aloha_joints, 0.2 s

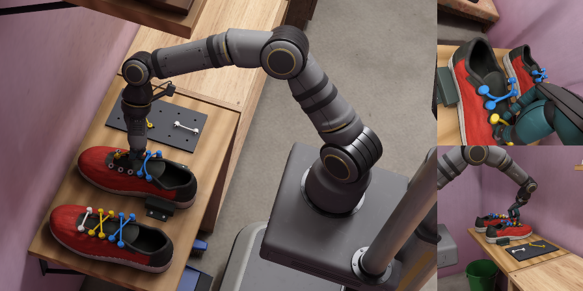R joints 24 45 32 82 8 63 -116, 515 64 97, 15 -9 -98, -36 92 -14, 5, tips 13 27 104, 13 51 106, 5 37 62. Torso joints 458. Base. Camera 217 901 1515, 7 -54 -84, -95 -30 11
[0.410, 0.781, 0.556, 1.431, 0.145, 1.106, -2.033, 0.06, 0.013, 0.027, 0.104, 0.013, 0.051, 0.106, 0.005, 0.037, 0.062, 0.458, 0.000, 0.000, 0.000]

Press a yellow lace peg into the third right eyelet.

[0.410, 0.779, 0.557, 1.430, 0.145, 1.107, -2.032, 0.10, 0.012, 0.025, 0.104, 0.013, 0.053, 0.105, 0.005, 0.037, 0.062, 0.458, 0.000, 0.000, 0.000]
